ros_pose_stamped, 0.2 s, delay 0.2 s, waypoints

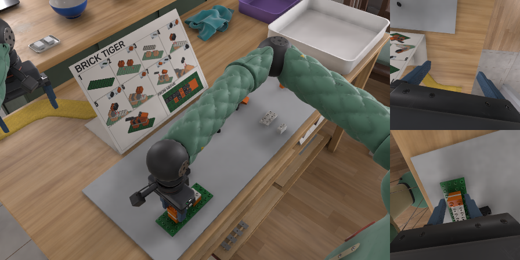R 499 200 56, 0 0 -100, 99 13 0, 44. L 820 367 266, 0 0 -100, 0 100 0, 110. Camera 126 427 829, 52 -42 -74, -64 -76 -2
right_pose: {position: {x: 0.4987, y: 0.2002, z: 0.0565}, orientation: {x: 0.659, y: 0.752, z: -0.001, w: 0.001}}
right_gripper: {position: 0.0445}
left_pose: {position: {x: 0.8203, y: 0.3670, z: 0.2659}, orientation: {x: 0.000, y: -1.000, z: 0.000, w: 0.001}}
left_gripper: {position: 0.1100}

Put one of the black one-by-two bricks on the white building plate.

right_pose: {position: {x: 0.4993, y: 0.2003, z: 0.0665}, orientation: {x: 0.659, y: 0.752, z: 0.000, w: 0.001}}
left_pose: {position: {x: 0.8200, y: 0.3671, z: 0.2662}, orientation: {x: 0.000, y: -1.000, z: 0.000, w: 0.001}}
